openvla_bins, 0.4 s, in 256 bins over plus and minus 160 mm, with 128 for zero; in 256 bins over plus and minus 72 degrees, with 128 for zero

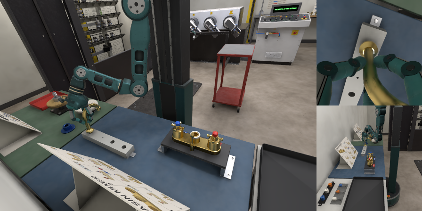R -372 77 793, 10 84 54, 67 -46 58, 14, tips 0 -14 152, 14 8 152, -14 8 152. Base. Camera 568, -10 -84 -54

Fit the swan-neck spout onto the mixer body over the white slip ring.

125 104 113 128 128 128 0 128 128 128 128 128 128 128 128 128 128 128 128
